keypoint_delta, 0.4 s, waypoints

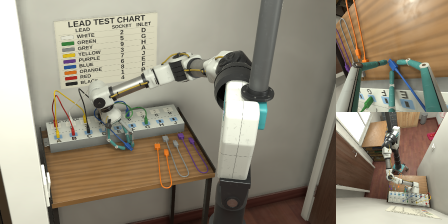R -133 1272 1639, 41 91 -1, -77 35 53, 33, tips 0 -23 200, 20 12 199, -20 11 199. Base. Camera 2116, 2 56 83, 100 -3 0

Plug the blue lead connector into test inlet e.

R510498506473512497490500477t500506499i496498499m505498499 B500500500
